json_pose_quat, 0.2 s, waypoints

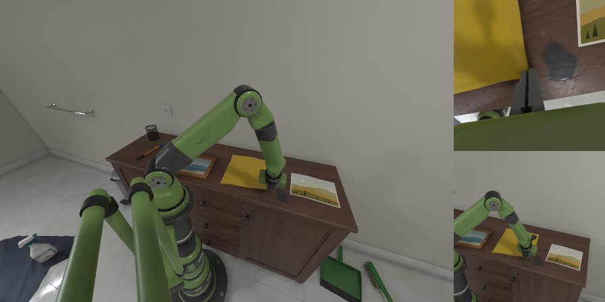R 444 -36 25, 25 22 -94, 71 -70 3, 2. Camera 38 -400 604, 35 74 -57, 90 -43 0
{"arm": {"position": [0.444, -0.036, 0.025], "rotation": [0.054, -0.907, -0.384, -0.162], "gripper": 0.002}}

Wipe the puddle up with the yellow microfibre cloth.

{"arm": {"position": [0.460, -0.060, 0.049], "rotation": [0.038, -0.907, -0.387, -0.164], "gripper": 0.001}}
